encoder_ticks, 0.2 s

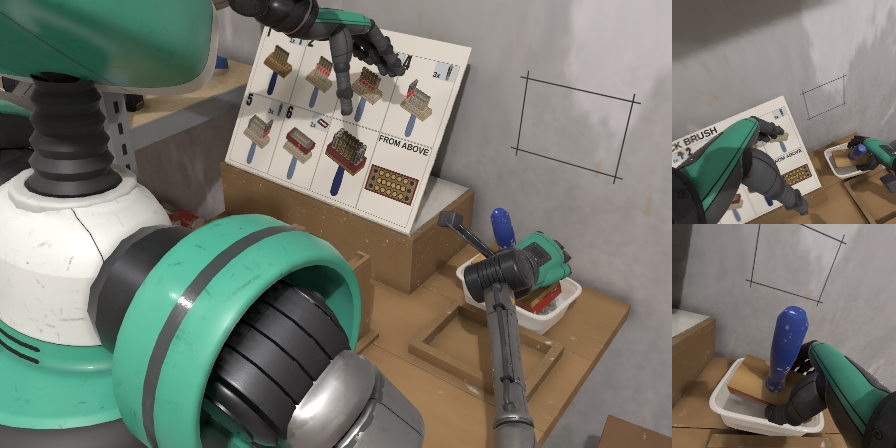R joints 29 38 -28 108 9 -51 64, 619 -184 82, 45 30 -84, 88 -29 37, 60, tips 16 8 125, 21 81 126, 4 84 125, -12 84 121, -28 86 110. L joints 106 44 -70 113 66 -76 75, 529 35 357, 18 -35 -92, -98 1 -20, 96, tips 15 12 123, 21 -104 125, 4 -106 126, -12 -107 122, -28 -105 102. Torso joints 230. Base. Camera -203 -494 692, 66 54 -53, 63 -78 -1
2375,2477,1731,3277,2151,1463,2781,60,16,8,125,21,81,126,4,84,125,-12,84,121,-28,86,110,3253,2545,1247,3335,2801,1186,2902,96,15,12,123,21,-104,125,4,-106,126,-12,-107,122,-28,-105,102,230,0,0,2048

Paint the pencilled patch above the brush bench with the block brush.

2371,2476,1731,3278,2147,1465,2782,61,14,5,125,21,80,126,4,83,125,-12,79,121,-28,82,110,3254,2545,1247,3334,2801,1186,2902,96,15,12,122,22,-106,124,4,-106,126,-13,-106,122,-28,-104,102,230,0,0,2048
